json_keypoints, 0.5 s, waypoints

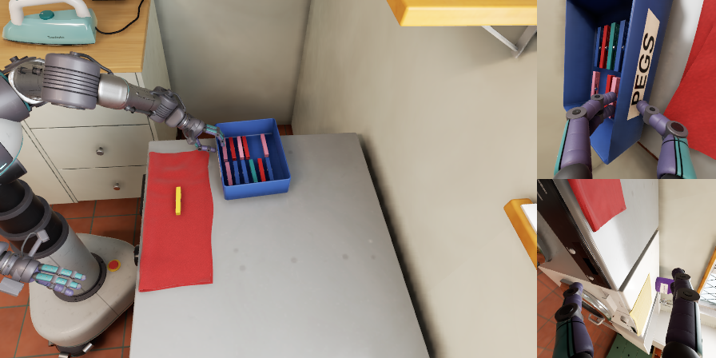R 413 -28 117, 77 39 -50, 44 23 87, 83, tips 0 -51 96, 8 50 97, -8 50 97. L 338 409 48, 61 39 -69, -40 -60 -69, 20, tips 0 16 96, 8 -15 97, -8 -16 97. Camera 786 -18 776, -32 48 -81, 78 62 6
{"right": {"points": [320.1, -75.4, 176.6, 390.1, -39.9, 72.2, 435.7, -16.4, 161.7], "thumb": [0.0, -50.5, 95.8], "index": [7.6, 49.5, 97.1], "middle": [-7.6, 49.6, 96.8]}, "left": {"points": [265.4, 361.5, 131.4, 330.1, 396.5, 34.6, 346.1, 420.6, 62.2], "thumb": [0.0, 15.8, 96.2], "index": [7.6, -15.3, 96.9], "middle": [-7.6, -15.6, 96.7]}}

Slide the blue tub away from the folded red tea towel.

{"right": {"points": [320.1, -75.8, 176.7, 390.0, -40.2, 72.2, 435.7, -16.8, 161.8], "thumb": [0.0, -49.8, 96.2], "middle": [-7.6, 49.5, 96.8]}, "left": {"points": [265.7, 362.2, 132.2, 333.6, 401.7, 40.8, 342.6, 415.4, 56.1], "thumb": [0.0, 6.5, 96.2], "index": [7.6, -6.2, 97.0], "middle": [-7.6, -6.4, 96.8]}}
